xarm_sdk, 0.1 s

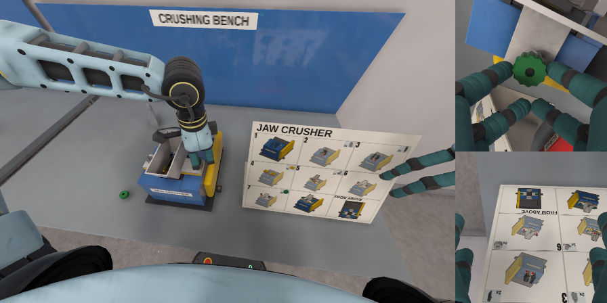R 284 -369 271, 0 0 -100, 0 100 0, 112, tips 19 -66 131, 19 66 131, -19 66 131, -19 -66 131. L 367 99 188, 1 -1 -100, 93 36 1, 27, tips 19 21 131, 19 -23 131, -19 -7 127, -19 8 127. Camera 126 5 543, 60 5 -79, 9 -100 0
right.set_servo_cartesian([283.7, -369.1, 270.6, 180.0, -0.1, -180.0])
right.set_gripper_position(850)
right.move_thumb(18.6, -65.9, 131.1)
right.move_index(18.6, 65.7, 131.2)
right.move_middle(-18.6, 65.7, 131.2)
right.move_ring(-18.6, -65.7, 131.2)
left.set_servo_cartesian([366.6, 99.1, 187.7, 179.5, 0.5, 110.9])
left.set_gripper_position(208)
left.move_thumb(18.8, 20.7, 130.6)
left.move_index(18.6, -22.9, 130.9)
left.move_middle(-18.6, -7.5, 126.9)
left.move_ring(-18.6, 7.8, 126.7)

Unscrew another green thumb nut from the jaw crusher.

right.set_servo_cartesian([283.6, -369.1, 270.7, 180.0, -0.1, -180.0])
right.move_thumb(18.6, -65.8, 131.2)
left.set_servo_cartesian([358.7, 97.4, 187.4, 179.6, 0.5, 88.0])
left.set_gripper_position(315)
left.move_thumb(18.8, 29.7, 130.6)
left.move_index(18.6, -31.9, 130.9)
left.move_middle(-18.6, -22.5, 129.9)
left.move_ring(-18.6, 22.8, 129.7)
